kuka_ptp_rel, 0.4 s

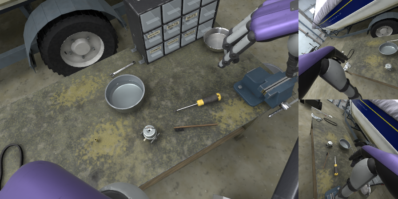R joints -47 47 50 145 56 -71 18, 402 -608 261, 0 -1 -100, 100 0 0, 155, tips 26 -18 216, 33 182 218, 7 143 214, -22 156 214, -48 170 185. L joints 77 -1 -66 105 37 -117 80, 650 -129 445, 0 0 -100, -100 0 0, 168, tips 26 18 216, 37 -182 218, 7 -183 219, -22 -184 213, -49 -181 180. Torso joints 452. Camera 560 -166 771, 23 -43 -87, -95 -29 -11

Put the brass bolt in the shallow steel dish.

R: GRIP(121.9)
R: SET_index({index_x -2.2, index_y -0.2, index_z 0.0})
R: SET_middle({middle_x 2.9, middle_y -29.7, middle_z -56.3})
R: SET_ring({ring_x 3.4, ring_y -41.5, ring_z -83.0})
R: SET_little({little_x 8.0, little_y -74.1, little_z -82.7})
